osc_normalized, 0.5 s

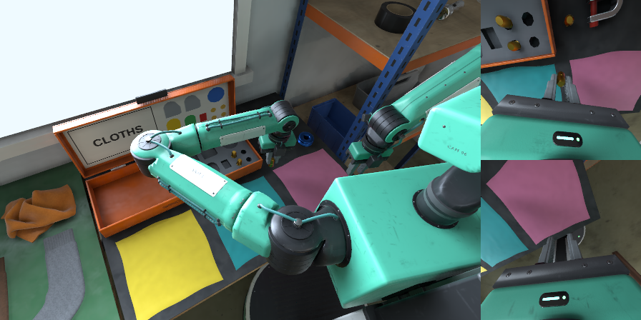R 300 -67 167, 0 0 -100, -1 -100 0, 27. L 429 160 100, 0 0 -100, -1 -100 0, 17. Base. Camera -92 422 842, 58 -16 -80, -19 -98 6

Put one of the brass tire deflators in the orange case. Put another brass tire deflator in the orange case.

[0.000, 0.000, 0.000, 0.000, 0.000, 0.000, 0.51, 0.401, 0.247, 0.096, -0.003, 0.005, 0.013, 0.74, 0.000, 0.000, 0.000]
